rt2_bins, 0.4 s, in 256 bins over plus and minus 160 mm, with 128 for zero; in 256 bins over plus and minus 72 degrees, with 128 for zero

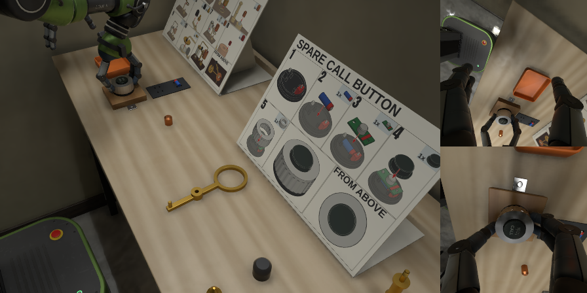R 474 35 46, 0 0 -100, 98 19 0, 51, tips 0 -34 145, 12 34 147, -12 34 147. L 417 249 118, 0 0 -100, 94 34 0, 126, tips 0 75 145, 12 -74 147, -12 -74 147. Base. Camera 202 -907 683, 39 62 -68, 84 -54 0

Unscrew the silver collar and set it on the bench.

0 128 128 129 128 128 180 182 128 128 128 128 128 128 128 128 128 128 128 128 128 128 128 0 128 128 128 128 128 128 128 128 128 128 128 128
